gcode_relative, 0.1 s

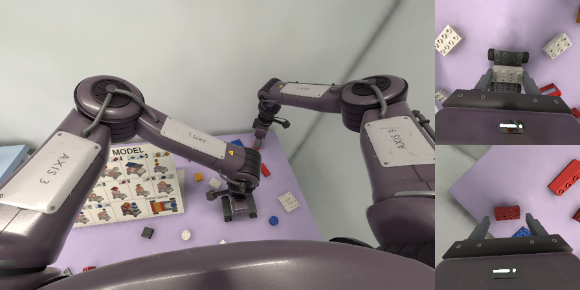R 603 -272 52, 0 0 -100, -87 49 0, 80. L 305 -97 57, 0 0 -100, 100 1 0, 63. Base. Camera 130 -11 666, 60 -7 -80, -12 -99 0

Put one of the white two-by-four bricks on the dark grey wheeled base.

T2 G91 G1 X0.0 Y0.0 Z-2.9 A0.0 B0.0 C0.0 S50.0
